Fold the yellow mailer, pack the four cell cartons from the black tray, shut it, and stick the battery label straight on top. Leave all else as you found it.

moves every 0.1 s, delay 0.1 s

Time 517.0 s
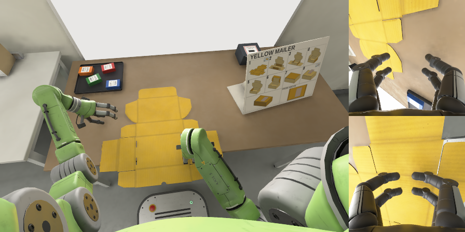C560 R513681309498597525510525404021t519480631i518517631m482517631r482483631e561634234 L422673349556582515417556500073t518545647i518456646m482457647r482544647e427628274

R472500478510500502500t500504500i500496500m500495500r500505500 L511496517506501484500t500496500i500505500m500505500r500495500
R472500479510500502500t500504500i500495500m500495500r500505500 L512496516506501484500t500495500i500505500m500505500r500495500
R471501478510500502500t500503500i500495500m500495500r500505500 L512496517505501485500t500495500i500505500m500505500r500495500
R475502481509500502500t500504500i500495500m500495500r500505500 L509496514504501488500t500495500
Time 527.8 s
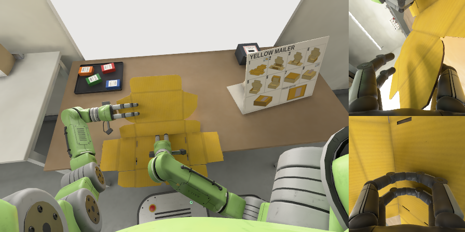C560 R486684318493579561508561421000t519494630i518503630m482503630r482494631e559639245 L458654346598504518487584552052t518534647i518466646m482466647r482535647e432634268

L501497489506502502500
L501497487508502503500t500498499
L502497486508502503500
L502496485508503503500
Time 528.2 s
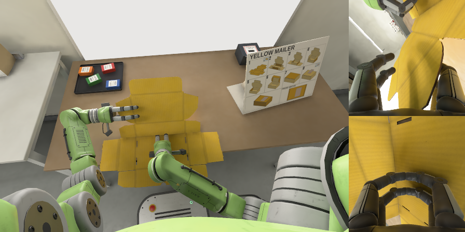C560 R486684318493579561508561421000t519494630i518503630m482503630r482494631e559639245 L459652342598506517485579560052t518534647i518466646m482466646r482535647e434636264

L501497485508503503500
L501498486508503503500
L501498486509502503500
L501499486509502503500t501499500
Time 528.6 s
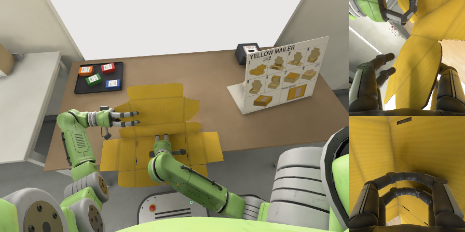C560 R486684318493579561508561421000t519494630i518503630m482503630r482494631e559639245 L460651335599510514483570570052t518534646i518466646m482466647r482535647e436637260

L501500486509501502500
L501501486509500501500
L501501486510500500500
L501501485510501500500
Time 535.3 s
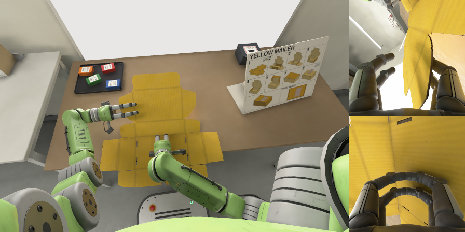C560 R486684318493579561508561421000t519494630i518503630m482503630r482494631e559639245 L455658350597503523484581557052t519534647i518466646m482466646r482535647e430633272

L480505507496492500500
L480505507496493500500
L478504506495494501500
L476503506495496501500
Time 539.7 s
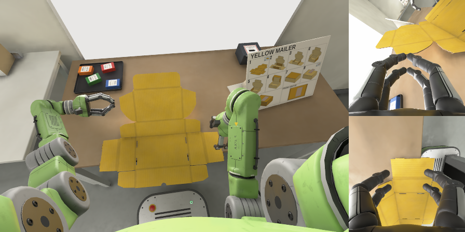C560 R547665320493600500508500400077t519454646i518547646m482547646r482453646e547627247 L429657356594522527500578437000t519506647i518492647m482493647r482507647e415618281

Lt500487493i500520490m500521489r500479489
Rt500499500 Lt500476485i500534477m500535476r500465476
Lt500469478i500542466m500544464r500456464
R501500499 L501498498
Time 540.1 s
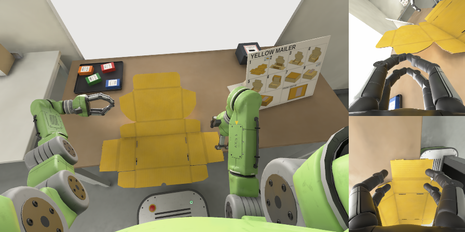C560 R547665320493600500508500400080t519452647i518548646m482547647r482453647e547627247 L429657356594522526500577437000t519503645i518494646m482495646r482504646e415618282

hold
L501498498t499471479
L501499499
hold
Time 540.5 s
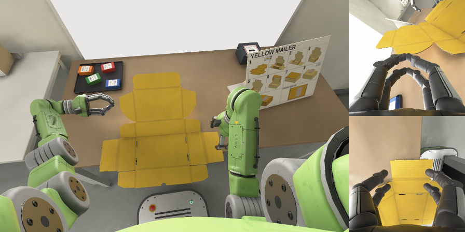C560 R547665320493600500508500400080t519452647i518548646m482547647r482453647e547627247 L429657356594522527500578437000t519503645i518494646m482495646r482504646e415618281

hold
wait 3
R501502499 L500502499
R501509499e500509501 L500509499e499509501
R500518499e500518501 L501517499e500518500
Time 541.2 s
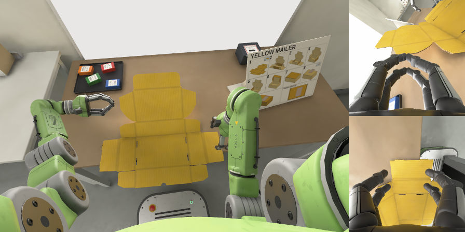C560 R547665320493600500509500400080t519452647i518548646m482547647r482453647e547627247 L429658356594522526500578437000t518503645i518494646m482495646r482504646e415618282

R500524500e500524501 L501523499e500522501
R501524500e500524501 L501524500e499521501
R501522499e500522501 L500521500e500522501
R500516499e500518501 L501515499e501522499
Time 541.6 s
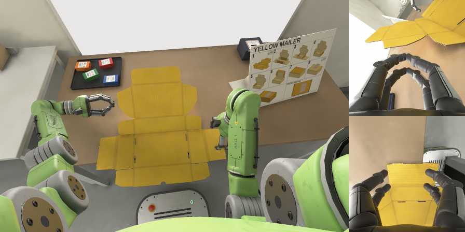C560 R547666320493600500508500400080t519452647i518548646m482547647r482453647e547626247 L429658356594522526500577437000t518503645i518494646m482495646r482504646e414616282

R500507499
hold
L500499499
hold
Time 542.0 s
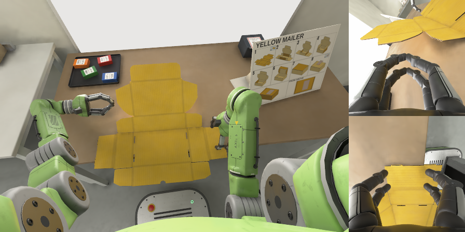C560 R547665320493600500508500400080t519452647i518548646m482547647r482453647e547627247 L429657356594522526500578437000t518503645i518494646m482495646r482504646e415618282

hold
R501503500
R501507501 L503499499
R501508502 L510499499
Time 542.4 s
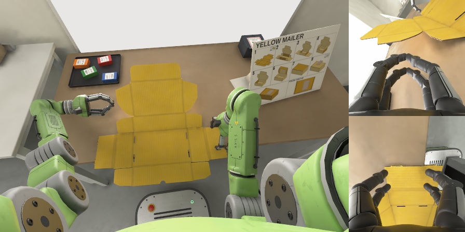C560 R547666320493600500509500400080t519452647i518548646m482547647r482453647e547627247 L429657356594522527500577437000t518503645i518494646m482495646r482504646e415618282

R500508502 L518500500
R500507500e500499500 L522500501500501500500e508506497
R500506499 L523500501
R500506498i500500501 L522500500
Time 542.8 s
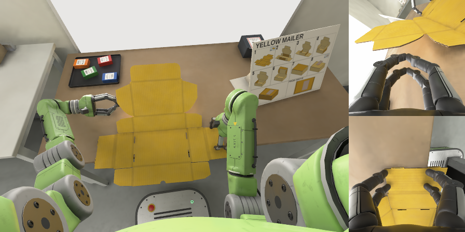C560 R547669321494600500509500400080t519452647i518548646m482547647r482453647e547629247 L436658356594522526499577437000t518503645i518494646m482495646r482504646e419621280

R500508498500500501500 L522501499500501499500
R501510498 L522500499
R501512498i500499502 L522499500
Rr500499500 L518495497502503499500
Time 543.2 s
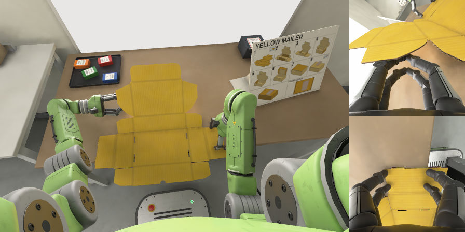C560 R547670322494600499508500400081t519452646i518549645m482547647r482453647e548629248 L445659357594522525499577437000t518503645i518494646m482495646r482504646e424624278

R501512497i500498503 L514491494504505497500
Ri500497503 L512489493505506496500
Ri500497504r500498500 L513489493505506496500
Rt499500500i500496504 L513489493505506496500
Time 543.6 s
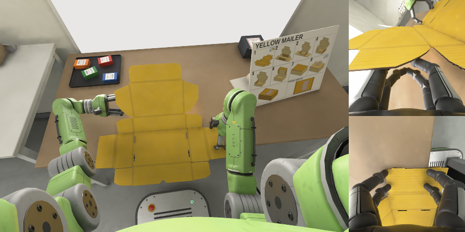C560 R547670322495600499509499400081t519453646i518550645m482548647r482454646e548629249 L451655354597516519498581441000t518503645i518494646m482495646r482504646e427625277

L513488492506506497500
Rr500497501 L511488490509507499500
Ri500495504 L509489488513508502500
Rt500499501r500496501 L508489488514508503500
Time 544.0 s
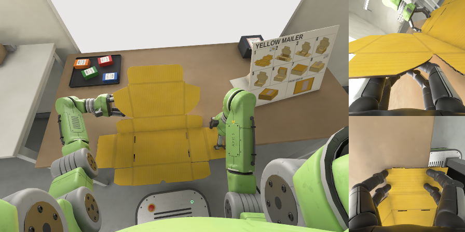C560 R547670322495600498509499400081t518453646i518549646m482548647r482454646e548628249 L455650350599512512495587451000t518503645i518494646m482495646r482504646e429625277

L508489488514508503500
Ri500495503 L509489488515508503500
L509490487515508504500
Ri500495502r500496500 L507491486514506505500
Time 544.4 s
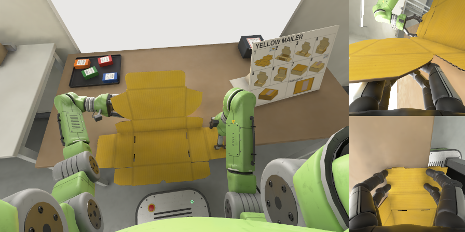C560 R547670322495600498509498400081t518452647i518549647m482548647r482454647e548628250 L458646344599515504486595472000t518503645i518494646m482495646r482504646e431625275

Rt501500499i500494502r500495500 L504492485513503506500
L503493484514502507500
L504494484514502508500
L504494484513502508500t500476484i500536474m500537472r500463472
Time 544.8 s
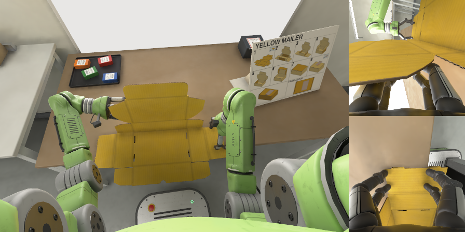C560 R547670322495600498509498400080t519452646i518548646m482548647r482453646e548628250 L459643337597524504476597493000t518503645i518494646m482495646r482504646e434626268

L504495483513501507500t500481489i500529482m500530481r500470481
Rr500495500 L504497483512501505500t500487493i500521488m500523487r500478487
L504500483511501503500
Ri500494502 L503502483510501502500
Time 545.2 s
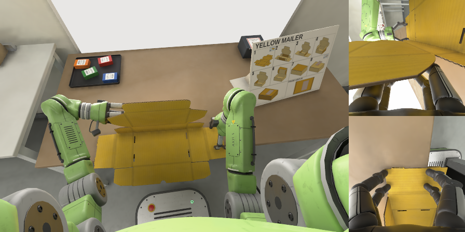C560 R547670322495600498509498400080t519452646i518548646m482548647r482453646e548628250 L460641330594532508467594511000t518504645i518494646m482495646r482505646e438629260

L503502483510501502500r500477487
Ri500493503r500495501 L504501483510501503500t500483490i500526484m500527483r500473483
L503501485509501502500t500480488i500530481m500531479r500468479
Ri500493503 L502501491505501501500t500477485i500534477m500535475r500465475
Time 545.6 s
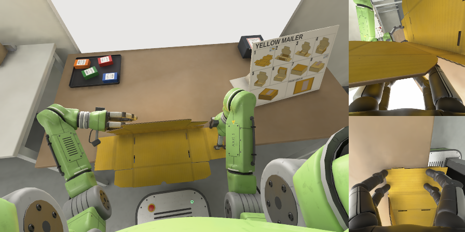C560 R547670322495600498509499400080t519452646i518548646m482548647r482452647e548628250 L461642323593534512464590526000t518504645i518494646m482495646r482505646e442631251

Lt500474483i500537473m500539471r500461471
Rt500501501i500494502m500498500 L502501501t500479487i500531480m500532478r500468478
Rt500506501i500489501m500490500r500509500 Lt500480489i500530482m500531480r500469480
Rt500507500i500486500m500489500r500512500 Lt500477486i500533477m500535476r500465476
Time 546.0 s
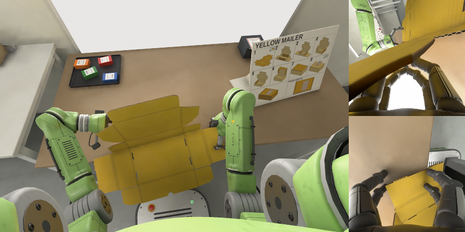C560 R547670322495600498509498400082t519453646i518550647m482549646r482448647e548628250 L461642321593534513464589528000t519504645i518494646m482495646r482505646e443631249

Ri500487500m500488500r500509500 Lt500474483i500537473m500538471r500462471
Ri500488500m500489500 Lt500472480i500540468m500542466r500458466
Lt500471479i500542466m500543464r500457464
hold
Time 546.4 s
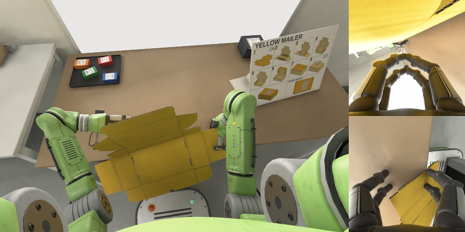C560 R547670322494600499508500400079t519454646i518550646m482548646r482457647e547629249 L461642321593534513464589528000t519503645i518494646m482495646r482504646e443631249

hold
L500500504
Rt500503501i500490501m500491501r500498500 L500500507
Rt500502501i500492501m500493501r500496500 L500501510
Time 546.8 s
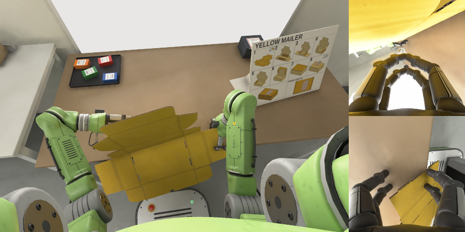C560 R547670322494600499508500400079t519455646i518550646m482548646r482458647e547629249 L461642322593534513464589528000t519503645i518494646m482495646r482504646e443631249

Rt500501501i500493501m500495501r500495500 L500501511
Rt500497500i500497501m500499501 L500501511
Rt499497500 L500500510
Rt499496500i500496501r500499499 L500500510
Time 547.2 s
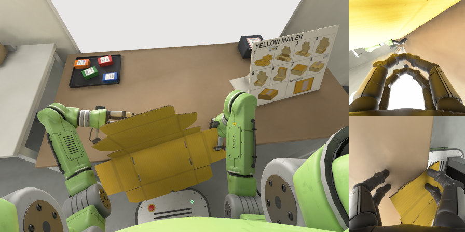C560 R547670322494600500508500400080t519455646i518551646m482550646r482453647e547629248 L461642326593534512464589528000t519503645i518494646m482495646r482504646e441631252

Rt499495500i500494501m500497500 L500500510
R500509500499500501500m500495500 L499501510
R500509500t500495501i500493501m500493500 L499501510
Rt500495501i500492501 L499501510
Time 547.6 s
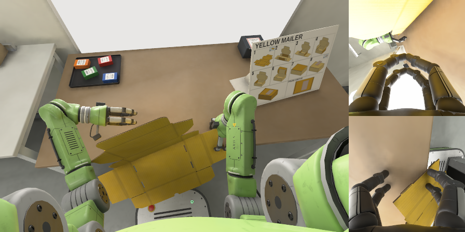C560 R547671322494600500508501400081t518454646i518551646m482552646r482453646e547630248 L460642330593534512464589528000t519503645i518494646m482495646r482504646e440631256

Rt500494501i500491501m500492500 L499501510
Ri500491502m500491501 L500501510
Rt500494501i500490502 L500501510
Rt500494501m500491501 L500501510
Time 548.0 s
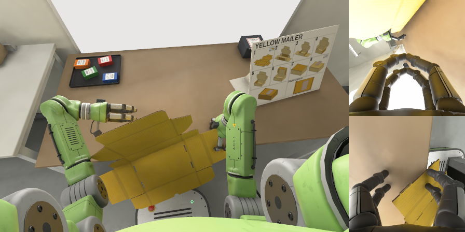C560 R547671321495600501508501400081t518454646i518551646m482551646r482453646e547630248 L460642333593534512464589529000t519503645i518494646m482495646r482504646e438631259

Ri500489501m500490500 L499500511
L499500511
Rt500494500i500489501m500490500 L499500511
Ri500488501m500490500 L500501508
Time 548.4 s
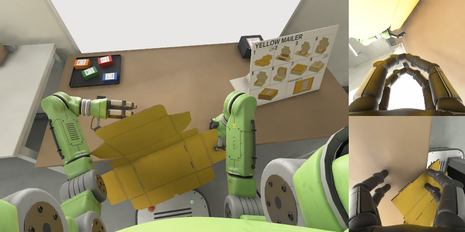C560 R547671321495600500508501400081t519453647i518550646m482549647r482452646e547629248 L459642338593534512464589528000t519503645i518494646m482495646r482504646e436630263

Rt500494500m500490500 L500501505
Ri500487501m500489500
hold
Rt499494501i500487501
Ri500486501m500489500
L501501502
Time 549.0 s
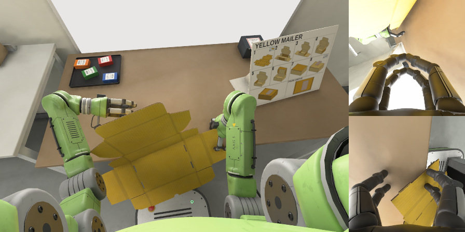C560 R547671321495600500508501400081t519452646i518550647m482549647r482452646e547629248 L459642339593534513464589528000t519503645i518494646m482495646r482504646e436630264

L501502503
Ri500486500m500489500 L501502504
Rt500495500
Ri500485500
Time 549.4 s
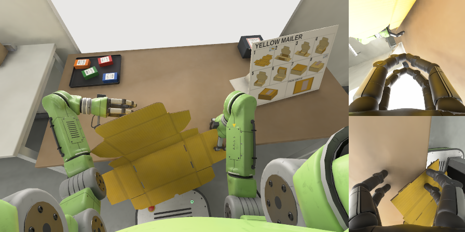C560 R547671321495600500507501400081t518452647i518549647m482548647r482452646e547629248 L459642339593534513464589529000t519503645i518494646m482495646r482504646e436630264

hold
Rm500489500
R500510504 L495501504
R499510507t500496500i500485500 L485501507
R498510510i500484500 L479501509
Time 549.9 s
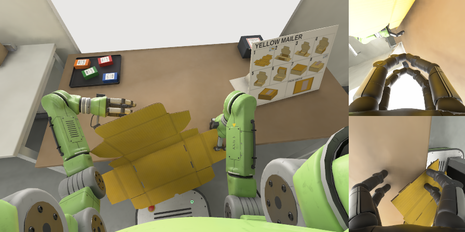C560 R547671322495600500508501400082t518452647i518550646m482549646r482452646e547630249 L456642340593534513464589529000t519503645i518494646m482495646r482504646e434629266

R497510512m500487500 L477502510
R497510512i500480500 L478503510
R497510512i500477500m500482500 L477502511
R497511513i500473500m500479500 L477502511
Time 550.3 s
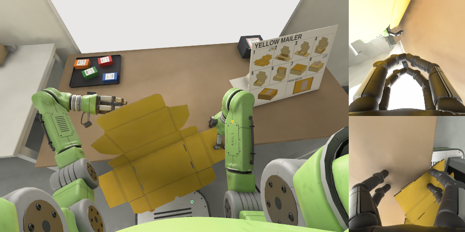C560 R546671324495600500508500400088t519454646i518557646m482556646r482452646e547629252 L447642343593534513464589529000t519503645i518494646m482495646r482504646e430626270

R497511514i500470500m500476500e500506506 L477501511e486484512
R497511514i500466500m500473500 L484501508
R497512513i500462500m500470500 L493501506
R499512508t500498500i500463499m500488500
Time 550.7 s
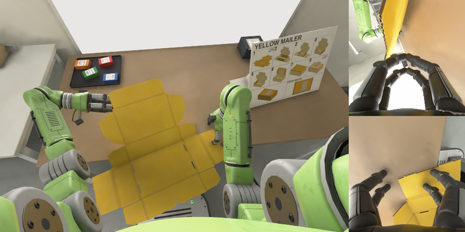C560 R546671328495600498508498400089t519451646i518556645m482539646r482452646e548630256 L439643345593534512464589529000t519503645i518494646m482495646r482504646e425622275

Rt499497500i500463499m500509501 L502500501
Rt499497500i500462499m500515501
Rt500499500i500461499m500517501
Ri500461498m500516500
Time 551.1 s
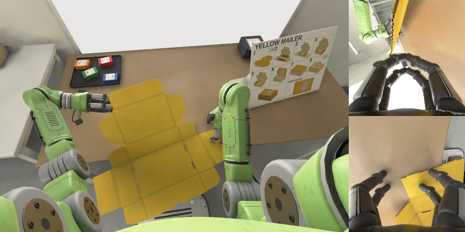C560 R545671329495600497507498400088t518450646i518554645m482539646r482452646e548630258 L439643345593534513464589528000t519503645i518494646m482495646r482504646e425621275

Ri500460498m500513500 L499498502
Rt500501501i500460498 L495494501
Rt500502501m500499500 L493492500
Rt500503501m500495501 L492491499
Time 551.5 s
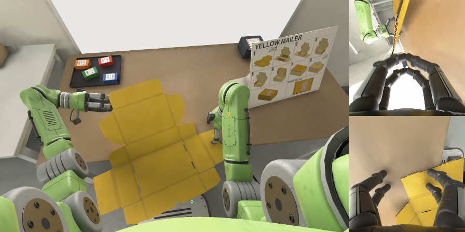C560 R545671329496600497507497400086t518450647i518551646m482553646r482452646e548629258 L437641345593534513464589528000t519503645i518494646m482495646r482504646e424618275

Rm500495500 L493491499
Rt500504500m500497500 L493492499
Rt500505500i500462497 L493492499
L493491499
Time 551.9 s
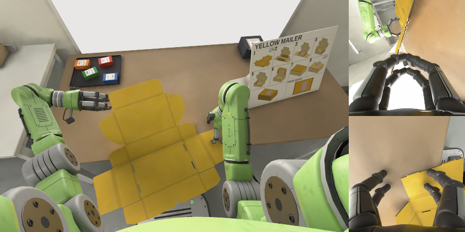C560 R545671329496600497507497400084t518451647i518550646m482548646r482452646e548629258 L433637344593534513464589528000t519503645i518494646m482495646r482504646e422609275

Rt500505500 L495493500496499499500
L498496501489497496500
Rt500505500 L501498501485495494500
L502499501484495493500
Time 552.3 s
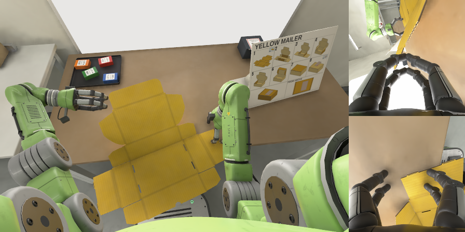C560 R545671329496600497507497400082t518453646i518550646m482548646r482452646e548629258 L431635343594531513467593515000t519503645i518494646m482495646r482504646e420602276

L502499501484495493500
L502499501484495493500
L501499501484494494500e499501499
L501499500484494494500
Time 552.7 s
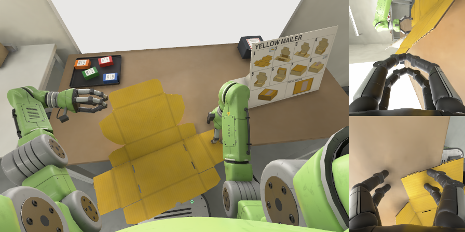C560 R545671329496600497507497400081t518454646i518550646m482548646r482452646e548629258 L432634343596524514477597491000t519503645i518494646m482495646r482504646e419600277

L501499500484495493500
L501499501484495493500
Rt501502500 L502499501484495493500e501506497
L502499500484495493500
